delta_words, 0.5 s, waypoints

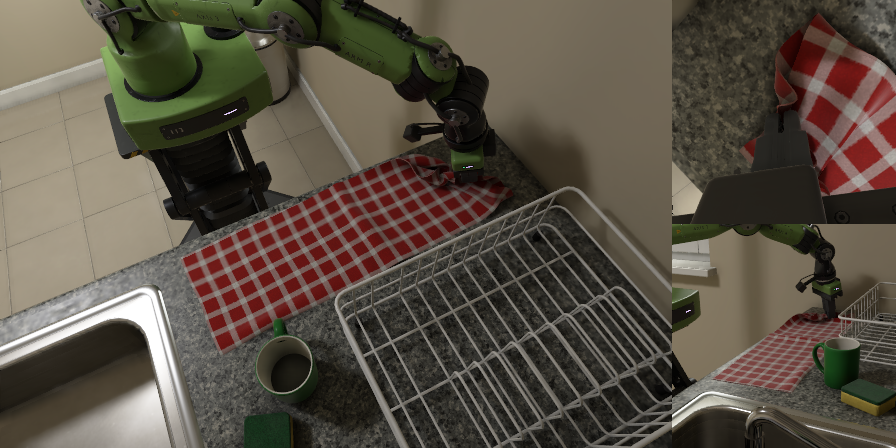R 219 664 483, 27 96 9, -7 11 -99, 2. Camera 1598, -4 87 50, 100 5 0

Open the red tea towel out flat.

R right 14 up 8 away 13 tipnear 7 cw 1 tipleft 1 close 2
